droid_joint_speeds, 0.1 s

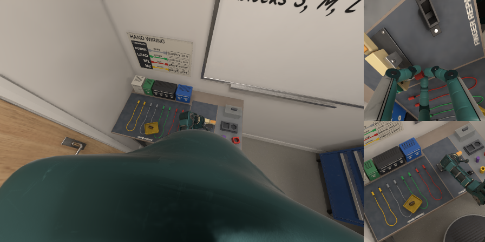R joints -12 1 96 -39 -81 -107, 426 2 70, 5 0 -100, -51 86 -3, 11, tips 0 -17 152, 7 4 148, -15 8 152. Torso joints 811. Camera 89 15 883, 41 11 -91, 25 -97 0

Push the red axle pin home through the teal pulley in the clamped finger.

[0.00, 0.00, 0.00, 0.00, 0.00, 0.00, 1.00, 0.000, 0.000, 0.000, 0.000, 0.000, 0.000, 0.000, 0.000, 0.000, 0.000]
